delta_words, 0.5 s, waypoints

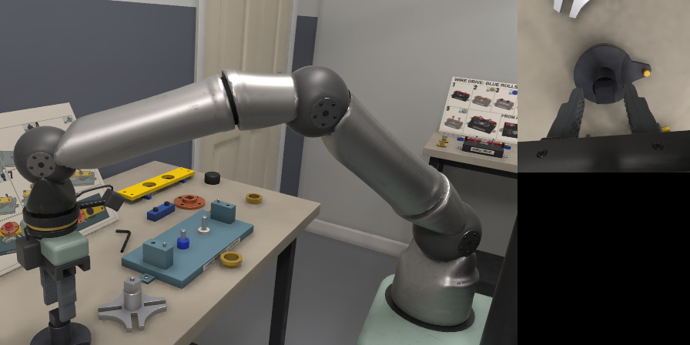R -257 417 558, 0 100 0, 72 0 -69, 40. Camera 1360, 3 33 94, 100 -8 0

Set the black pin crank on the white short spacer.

R down 18 tipaway 0
